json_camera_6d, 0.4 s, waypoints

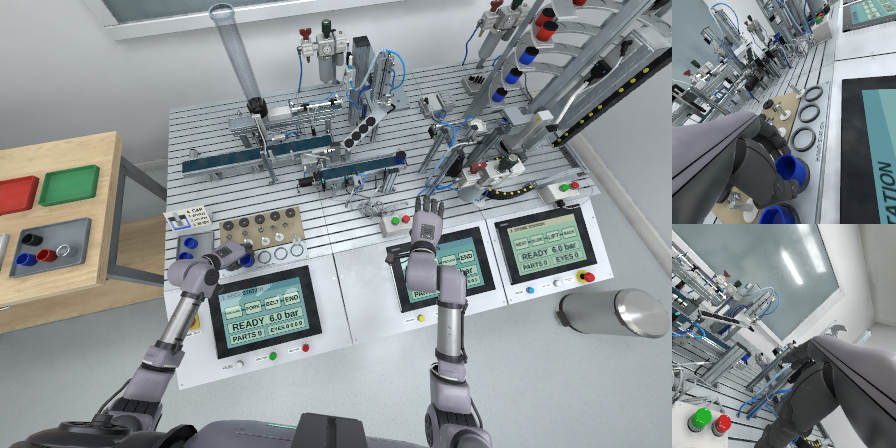R 255 -17 731, 27 -21 94, 11 -96 -24, 96, tips 15 -12 123, 26 105 124, 5 106 125, -16 106 122, -40 102 103. L -330 132 853, 2 34 94, -60 75 -26, 33, tips 14 -25 124, 23 -72 125, 5 -73 125, -12 -43 55, -28 -40 51. Base. Camera 886, 0 -36 -93
{"right": {"position": [0.255, -0.017, 0.731], "rotation": [-0.957, -0.166, 0.239, 0.107, -0.964, -0.241], "gripper": 0.096, "thumb": [0.015, -0.012, 0.123], "index": [0.026, 0.105, 0.124], "middle": [0.005, 0.106, 0.125], "ring": [-0.016, 0.106, 0.122], "little": [-0.040, 0.102, 0.103]}, "left": {"position": [-0.330, 0.132, 0.853], "rotation": [0.799, 0.560, -0.218, -0.601, 0.755, -0.264], "gripper": 0.033, "thumb": [0.014, -0.025, 0.124], "index": [0.023, -0.072, 0.125], "middle": [0.005, -0.073, 0.125], "ring": [-0.012, -0.043, 0.055], "little": [-0.028, -0.040, 0.051]}, "base": [0.000, 0.000, 0.000]}

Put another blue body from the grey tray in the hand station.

{"right": {"position": [0.255, -0.018, 0.731], "rotation": [-0.957, -0.163, 0.240, 0.106, -0.966, -0.235], "gripper": 0.096, "thumb": [0.015, -0.012, 0.123], "index": [0.026, 0.105, 0.124], "middle": [0.005, 0.106, 0.125], "ring": [-0.016, 0.106, 0.122], "little": [-0.040, 0.102, 0.103]}, "left": {"position": [-0.329, 0.134, 0.858], "rotation": [0.799, 0.560, -0.217, -0.601, 0.755, -0.263], "gripper": 0.018, "thumb": [0.016, -0.039, 0.121], "index": [0.022, -0.064, 0.123], "middle": [0.005, -0.066, 0.123], "ring": [-0.012, -0.042, 0.056], "little": [-0.028, -0.040, 0.051]}, "base": [0.000, 0.000, 0.000]}
